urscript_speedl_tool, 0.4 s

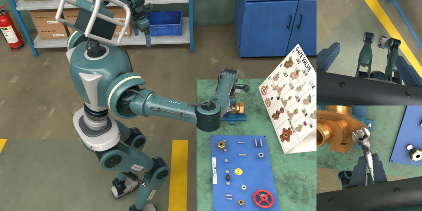R 196 1099 991, -6 100 2, 27 3 -96, 14. L -165 909 1329, 0 100 0, 53 0 -85, 110. Base. Camera 1196, -7 72 69, 100 9 0

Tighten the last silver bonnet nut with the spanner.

speedl(in_tool([0.003, -0.028, 0.001, 0.04, 0.03, 0.64]), a=5) # right
rq_move(255) # right
speedl(in_tool([0.000, 0.000, 0.000, 0.00, 0.00, 0.00]), a=5) # left
rq_move(0) # left
set_base([0.000, 0.000, 0.000])
